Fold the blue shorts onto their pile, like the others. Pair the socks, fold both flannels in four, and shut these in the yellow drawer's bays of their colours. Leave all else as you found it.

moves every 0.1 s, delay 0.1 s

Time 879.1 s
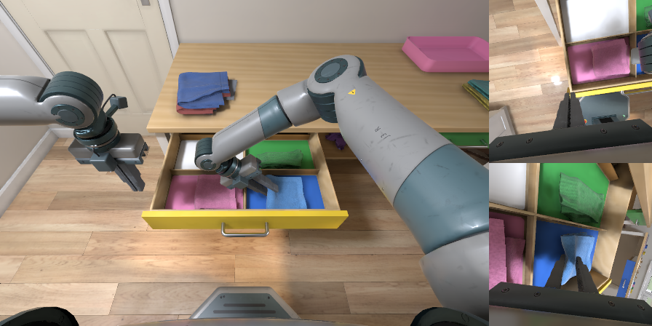C552 R524660341571571500571429500026e546563340 L431623322500600500600500500002e352543295 E500552

hold
hold
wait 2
R495495499
R488491499
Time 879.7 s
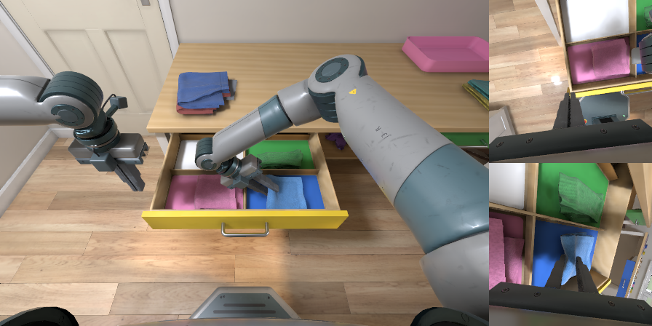C552 R524659341571571500571429500026e546563340 L431623322500600500600500500002e352543294 E500552

R482484499e483491498
R481479499
R484476499500500502500
R489475499500500504500
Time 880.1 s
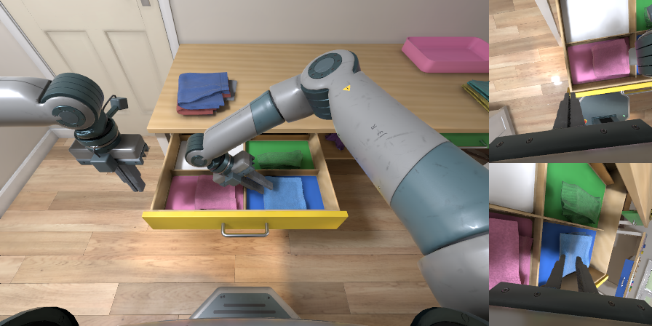C552 R517654341570571500571430500026e542559340 L432624322500600500600500500002e352543295 E500552

R495475500500500509500
R498475500500500513500
R500475499500501515500
R501473498500501515500
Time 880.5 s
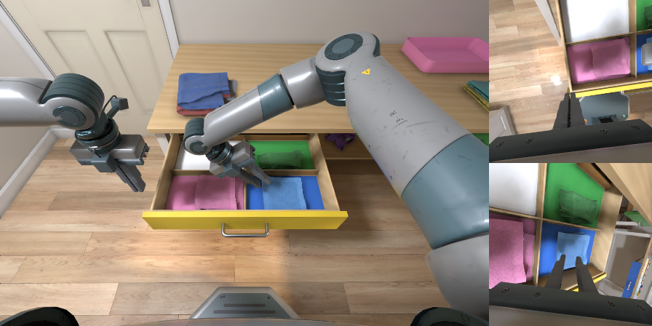C552 R515645341560580500580440500026e550551341 L432624322500600500600500500002e352543295 E500552

R502471497500501515500 L501499499
R504471498500500515500
R507472498500500514500e543476496
R508475499500500513500e541480495 Le500500500
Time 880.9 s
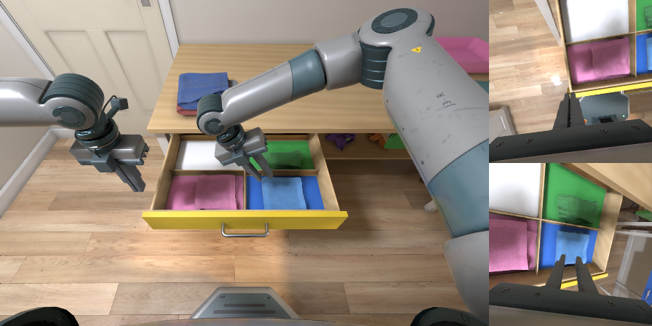C552 R517633340543590500591457500026e565542341 L432623322500600500600500500002e352542295 E500552

R508479499500501510500
R507483499500501507500
R505491499500500504500
hold
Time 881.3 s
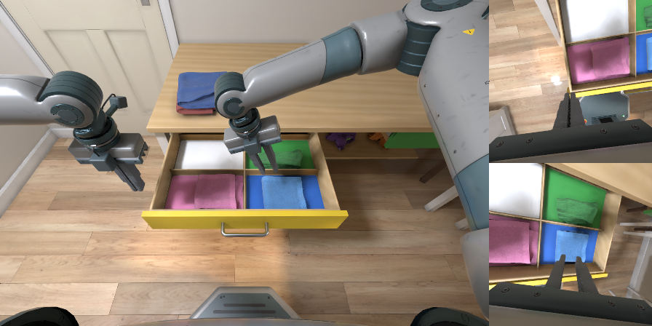C552 R519628340535594500594465499026e575537339 L431623322500600500600500500002e352542295 E500552

hold
hold
R497499491500500502503
R493499481500500504493
R489500469500500506500
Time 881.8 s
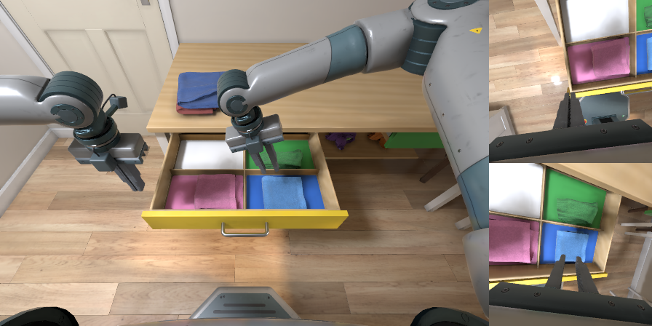C552 R518628339533594500594467500029e576537339 L431623322500600500600500500002e352542294 E500552

R486501461500500508486
R484502457501500509500
R484502456501500510495
R484503457500500510500
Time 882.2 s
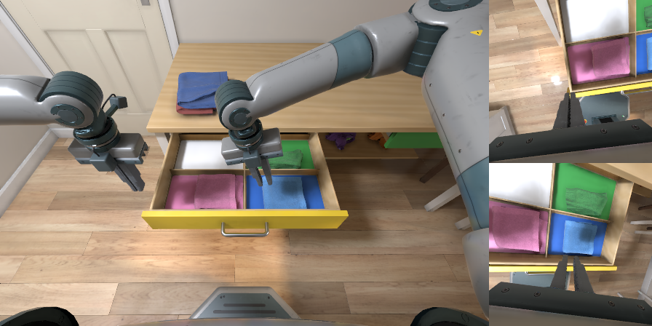C552 R513629326524597502597476499010e576538339 L431623322500600500600500500002e352542295 E500552

R484505457500500510500
R483507455500500509500e489509503
R483509453501500509490
R483513452501500509500
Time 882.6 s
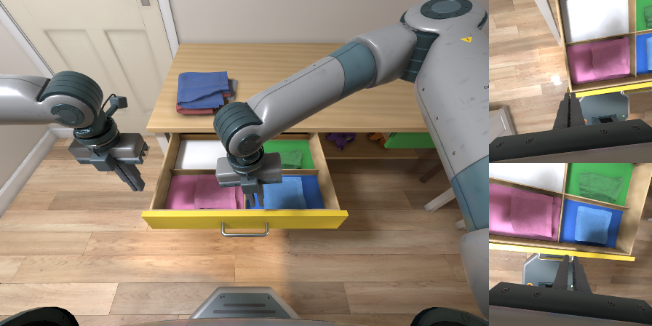C552 R507631310513599503599487499000e572542340 L431623322500600500600500500002e352542295 E500552

R485518455501500509500
R488523467501500508500
R491527479501500507500
R494532490502500504500
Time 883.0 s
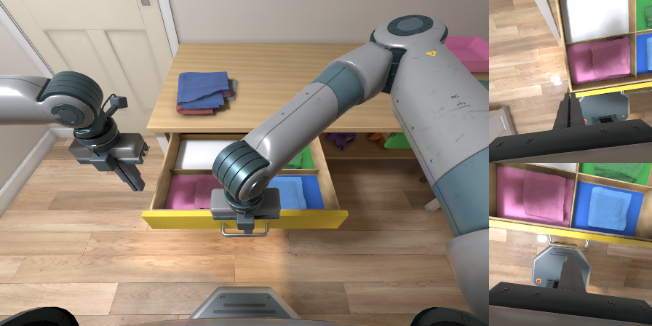C552 R501638297503600505600497499000e566551341 L432623322500600500600500500002e352542295 E500552

R496537496502500502500
R498539499502500501500
R499539500502500500500
R500533500e497525498
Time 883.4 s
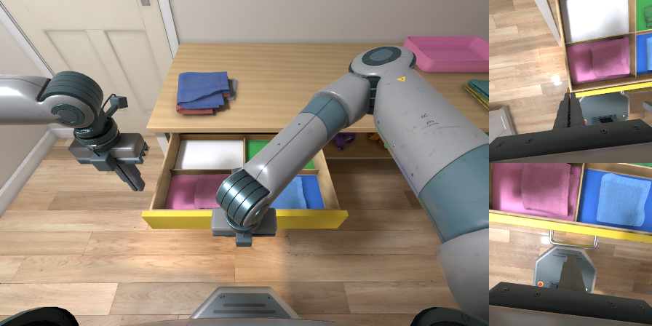C552 R500651295500600507600500499000e564564341 L432623322500600500600500500002e352542295 E500552

R499525499
R500514500501500501500
R500506499
hold
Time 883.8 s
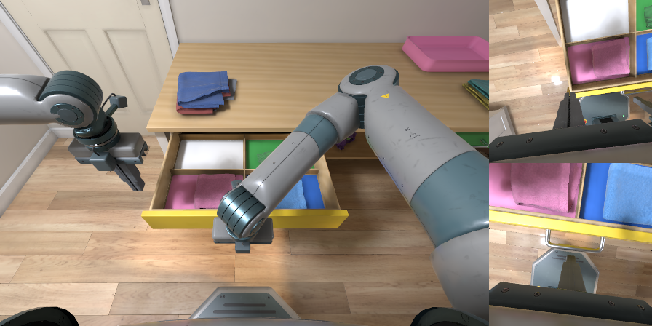C552 R499659295501600508600500499000e563568340 L432623322500600500600500500002e352542295 E500552

hold
hold
R501500503501500500500
R502501508
R503502514502500500500
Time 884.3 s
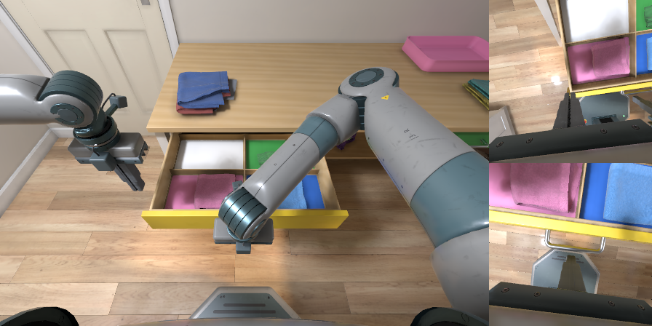C552 R500659297500600509600500499000e563568340 L432623322500600500600500500002e352542295 E500552

R504502518502500500500
R503501520503500500500
R503501522
R503500523503500500500
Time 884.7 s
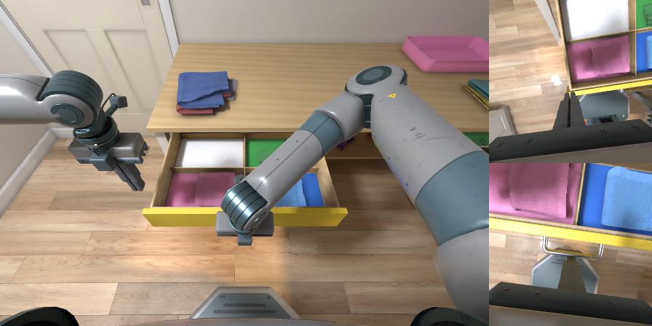C552 R500660303500599511600500500000e567567341 L432623322500600500600500500002e352542295 E500552

R503500523e509490500
R503500522503500500500
R502500522503500500500
R502499522503500500500
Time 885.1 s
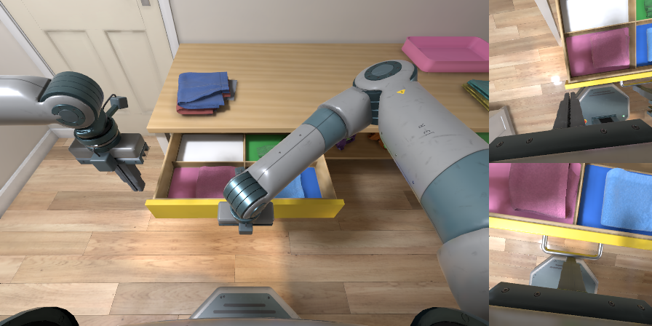C552 R501661310500599513600500500000e570565341 L432624322500600500600500500002e352542295 E500552

R502499523503500500500
R502499523503501500500
R502499524503501500500
R502499523503501500500
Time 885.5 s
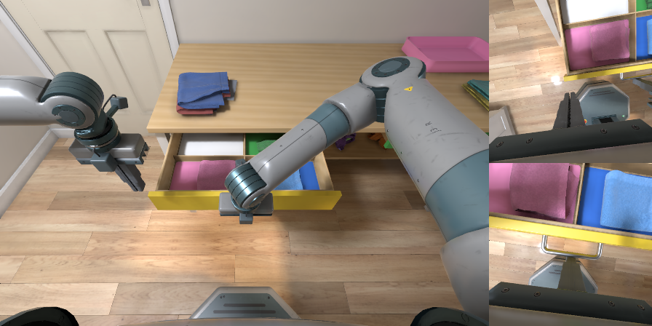C552 R501661319500599515600500500000e572563340 L432624322500600500600500500002e352542295 E500552

R502499524503500500500
R502499523503500500500e503492500
R501499523503500500500
R501499523503500499500
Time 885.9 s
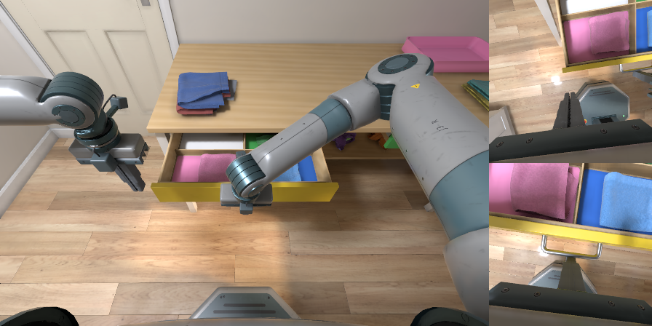C552 R501661326500598518600500500000e574561340 L431624322500600500600500500002e352542295 E500552

R501499524503501499500
R500499524503501500500
R499498524503500500500
R499498523503500500500
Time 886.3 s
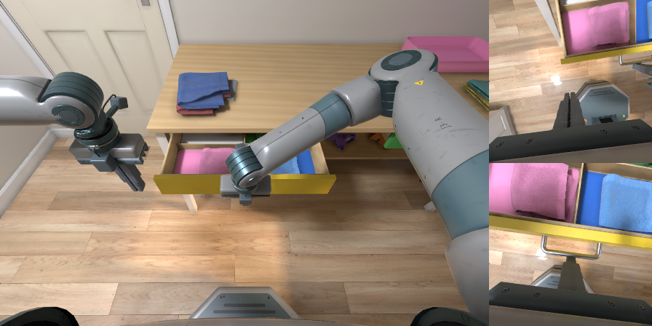C552 R501661333500598520600500500000e575560340 L431624322500600500600500500002e352542295 E500552

R499498523503500500500
R500497523
R501497523503500501500e502494500
R501497523
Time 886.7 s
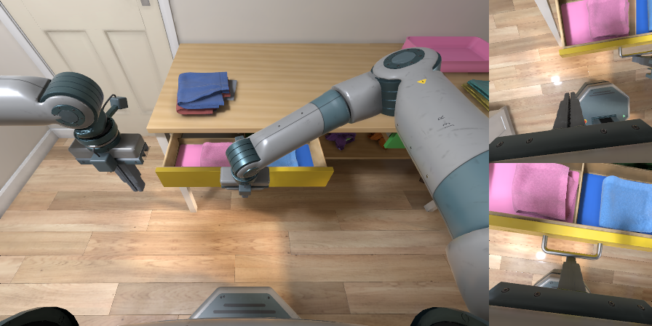C552 R500660341500598522600500500000e575558340 L431623322500600500600500500002e352542295 E500552

R501497523503500500500
R501497524
R501498524503501500500
R501498523
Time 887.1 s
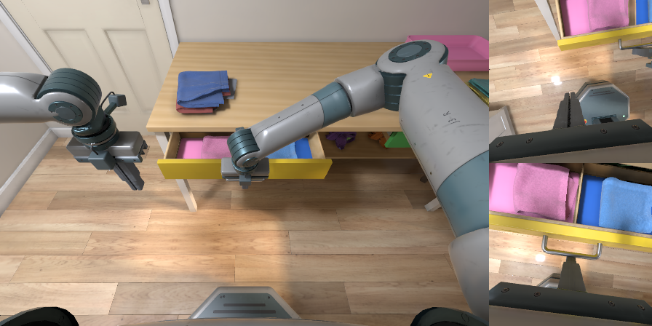C552 R500660348501597523600499500000e576556340 L431622322500600500600500500002e352542294 E500552

R501498522503500500500
R500498522
R500498522503500500500
R500498522e498498500
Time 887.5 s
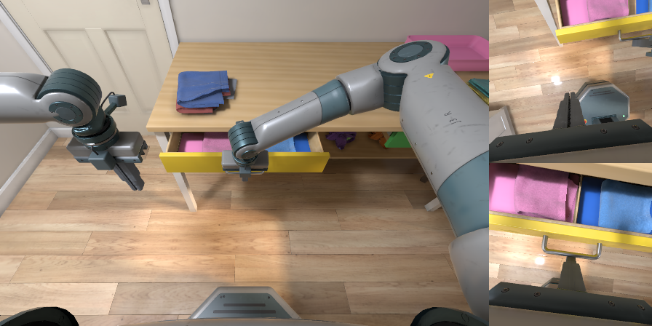C552 R500660357501597526600499500000e576556340 L431622322500600500600500500002e352542294 E500552

R500498523e499497500
R501498523503500500500e498497501
R501498523
R502498522503500500500
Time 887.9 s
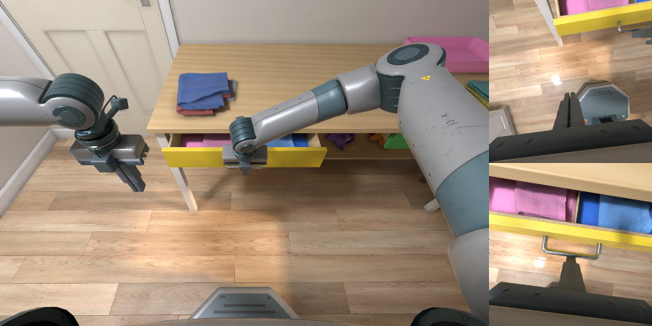C552 R500660363501596527600500500000e575556340 L431623322500600500600500500002e352542295 E500552

R501497523
R501497523
R501498523503501500500
R502498521
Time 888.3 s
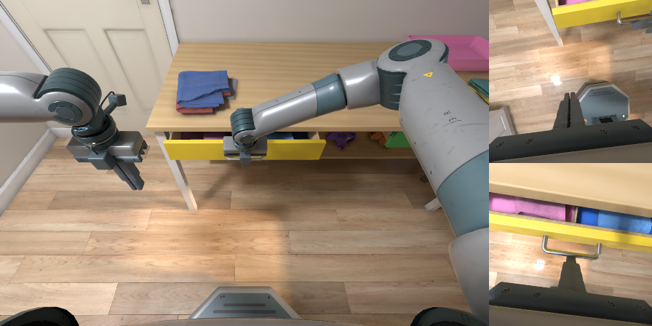C552 R500660371500596529600500500000e575556340 L431622322500600500600500500002e352542294 E500552

R502498518
R502498514502500500500e498499500
R501498511e498498500
R501498507
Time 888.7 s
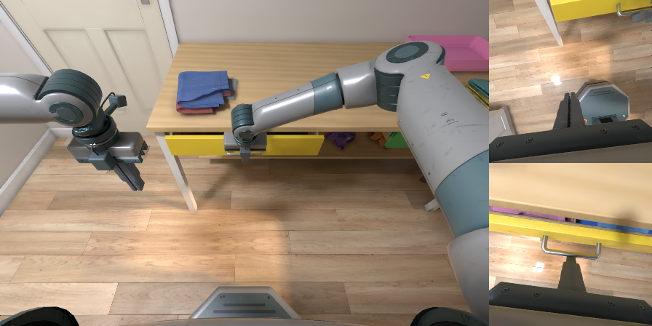C552 R501661376501595530600500500000e575557340 L432623322500600500600500500002e352542295 E500552

hold
hold
R501498502
R501498503
R501498504
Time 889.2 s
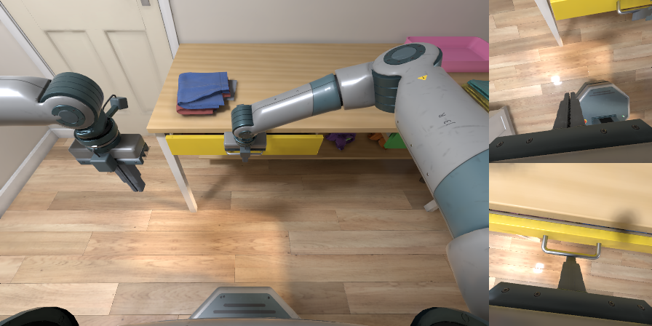C552 R501661377501595530600499500000e574557340 L431624322500600500600500500002e352542295 E500552

R501498505
R501498506
R501498506
R501498506
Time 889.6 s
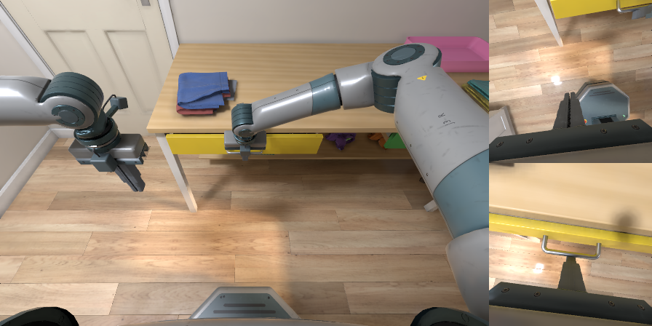C552 R501661378501595530600499500000e574558340 L431624322500600500600500500002e352542295 E500552

R500497505
R500497506
R500498506
R500498506
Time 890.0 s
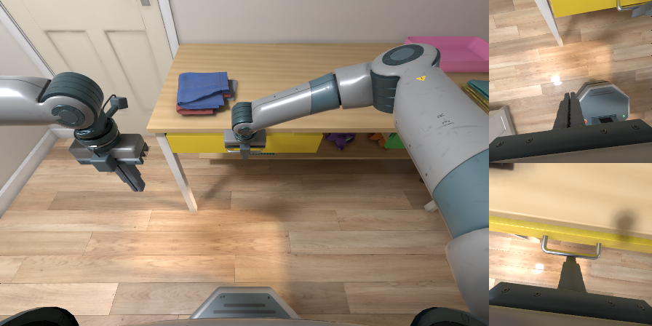C552 R500661380501595530600499500000e574558340 L431624322500600500600500500002e352542295 E500552

R500498505
R500498506501500501500
R500498506
R500497506
